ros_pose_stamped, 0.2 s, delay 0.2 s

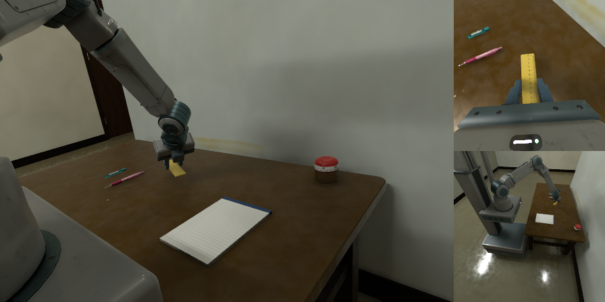R 590 427 512, 28 60 -75, 91 -42 0, 33. Camera 89 -287 807, 69 65 -31, 65 -75 -13
pose: {position: {x: 0.5897, y: 0.4265, z: 0.5123}, orientation: {x: -0.789, y: -0.504, z: -0.296, w: 0.189}}
gripper: {position: 0.0330}

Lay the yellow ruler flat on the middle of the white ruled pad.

pose: {position: {x: 0.5555, y: 0.3438, z: 0.5110}, orientation: {x: -0.855, y: -0.385, z: -0.316, w: 0.143}}
gripper: {position: 0.0232}
